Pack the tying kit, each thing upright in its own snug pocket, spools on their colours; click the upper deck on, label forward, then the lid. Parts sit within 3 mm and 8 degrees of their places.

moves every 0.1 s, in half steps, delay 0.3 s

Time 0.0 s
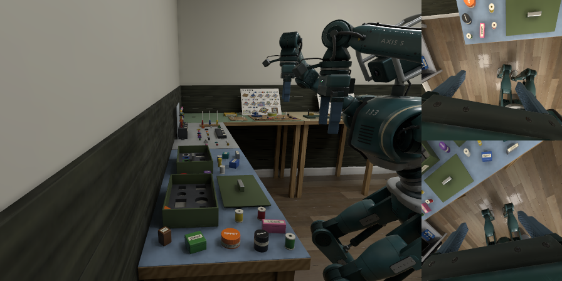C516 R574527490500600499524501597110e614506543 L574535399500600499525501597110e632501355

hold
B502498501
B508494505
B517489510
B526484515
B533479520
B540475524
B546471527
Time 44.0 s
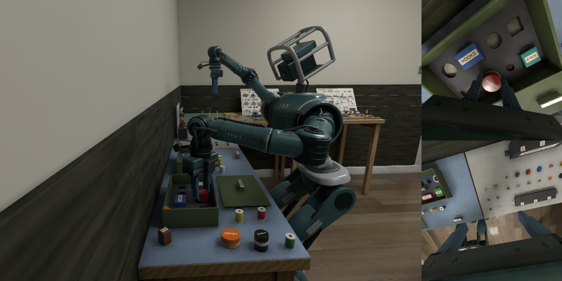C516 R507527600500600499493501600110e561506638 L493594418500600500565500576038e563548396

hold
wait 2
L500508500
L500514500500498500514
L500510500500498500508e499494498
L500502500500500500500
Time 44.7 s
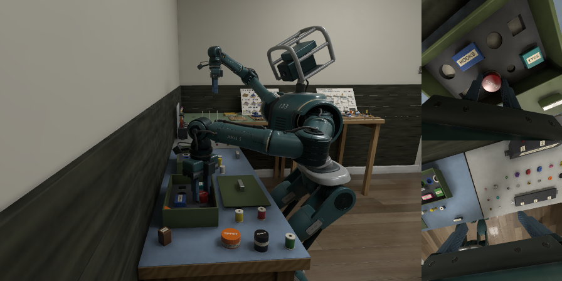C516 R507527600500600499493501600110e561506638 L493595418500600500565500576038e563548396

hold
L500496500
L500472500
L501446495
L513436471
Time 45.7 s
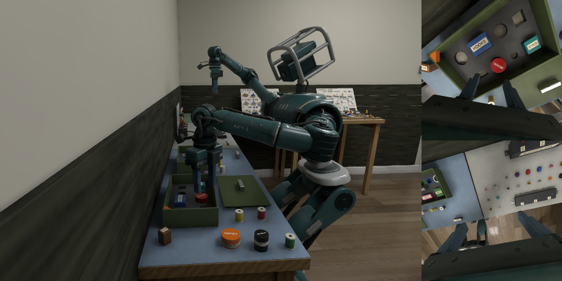C516 R507527600500600499493501600110e561506638 L497584410500600501566500575056e567545394

L545528400500504500500
L537524414
L525518440
L512514467498502501500
L506508487
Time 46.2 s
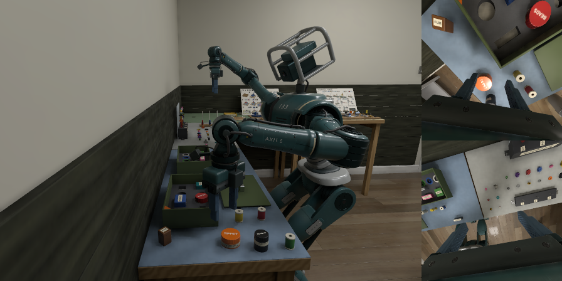C516 R507527600500600499493501600110e561506638 L510589381500600501568499573060e582546389

L502504496499500498500
hold
hold
hold
L498520501
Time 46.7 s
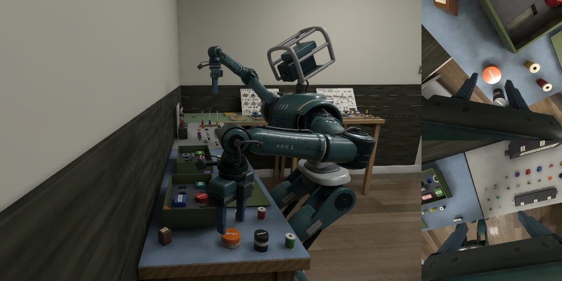C516 R507527600500600499493501600110e561506638 L513591375500600500569500573060e585547388

L498540501
L498542501
L500530500
L500514500
L500504500500500500477
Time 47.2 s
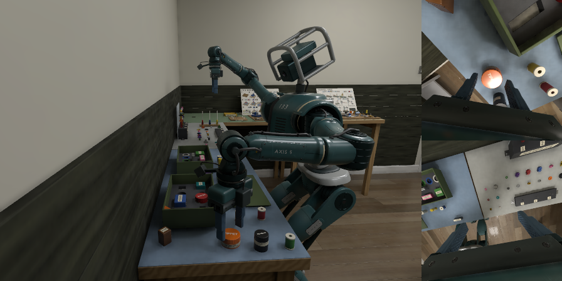C516 R507527600500600499493501600110e561506638 L513597375500600500569500573060e585548388

hold
hold
hold
hold
hold
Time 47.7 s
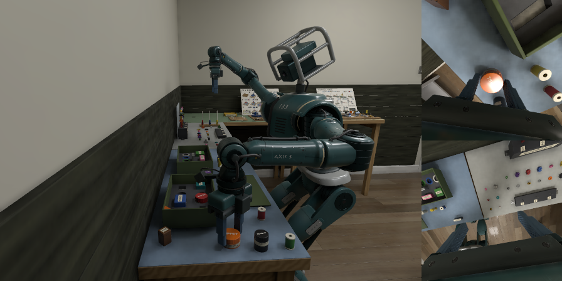C516 R507527600500600499493501600110e561506638 L513599375500600500569500573048e585548388

L500496500
L500470500e499490498
L499440503e498486501
L496422524e495486503
L492422552e487486506
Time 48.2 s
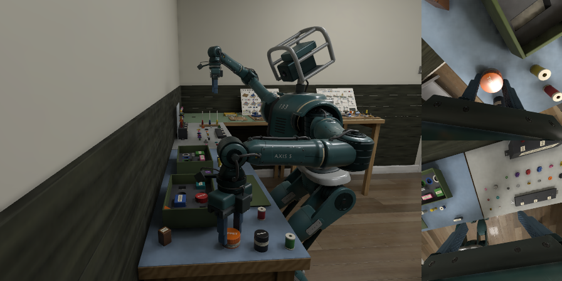C516 R507527600500600499493501600110e561506638 L513599375500600500569500573046e585548388

L484438585500502500500e480486505
L479464611
L477486624
L478496626502502499500
L478500628
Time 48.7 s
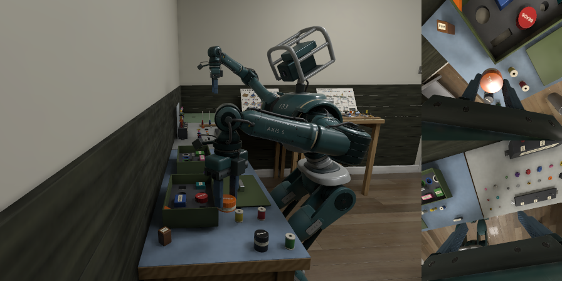C516 R507527600500600499493501600110e561506638 L510581389500600500569500572046e583544389

L478502628
L477504627500502500500e437492527
L477502627
L478500628
L477502627503502501500
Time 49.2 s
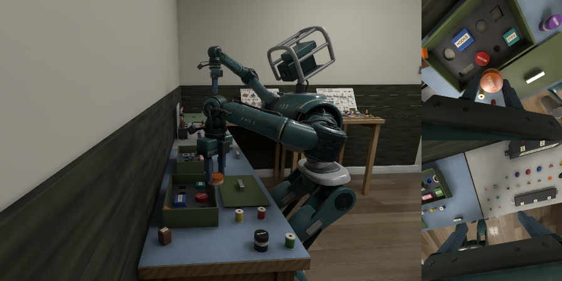C516 R507527600500600499493501600110e561506638 L503580423500600500570500572046e570544393

L477502627
L478502626500502500500e425490565
L478502628500502500500e427486573
L477502624
L480504613
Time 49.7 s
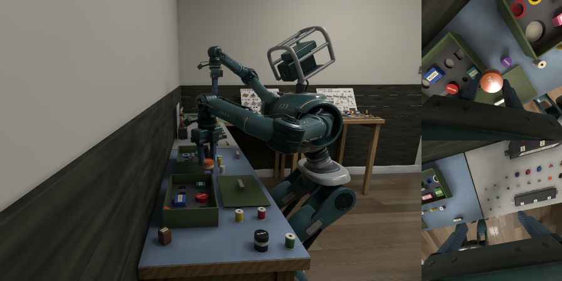C516 R507527600500600499493501600110e561506638 L496580457500600500571500570046e550542405

L483506595501502502500
L488506566
L493508539
L496506516
hold
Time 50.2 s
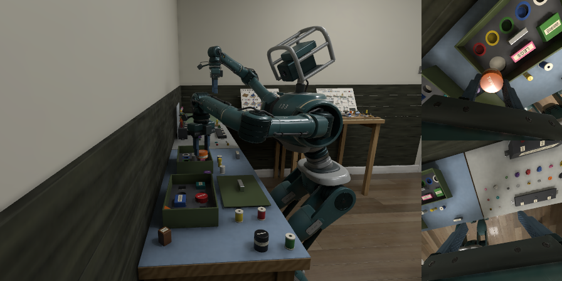C516 R507527600500600499493501600110e561506638 L490581487500600500572500569046e532540425

hold
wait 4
L501518502
L500536504
L499544503
L499540503e501514497
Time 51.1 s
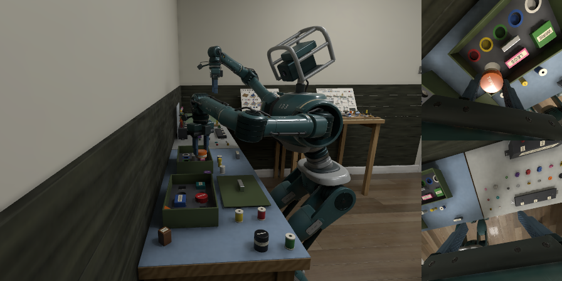C516 R507527600500600499493501600110e561506638 L489582490500600500572500569046e530541429

L500530500e501510497
L500518500e500504500
L500514500
L500510500
L500506500
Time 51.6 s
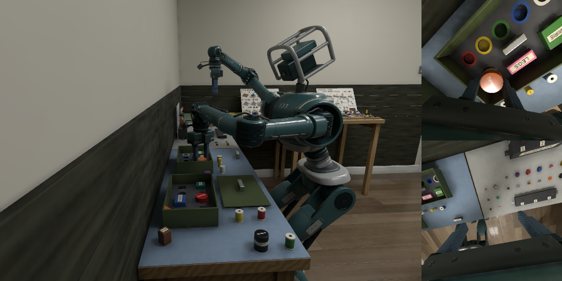C516 R507527600500600499493501600110e561506639 L489592490500600500572500569046e530545429

hold
hold
hold
hold
L500506500
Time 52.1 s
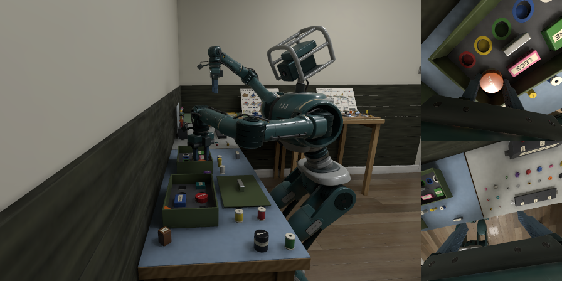C516 R507527600500600499493501600110e561506638 L489594491500600500572500569046e530546429

L500514500499500498514
L500512500499500498505
L500498500
L500470500
L503446501501502502500
L513436511500508500500
L529442520500514500477
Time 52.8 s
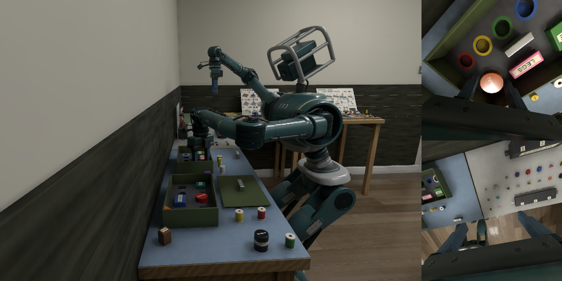C516 R507527600500600499493501600110e561506638 L489596491500600499572500569051e530547429

L549468538500524500500
L565492549500532500500
L570508549499532498500e494498513
L562512544501528497500
L545514531502522499500
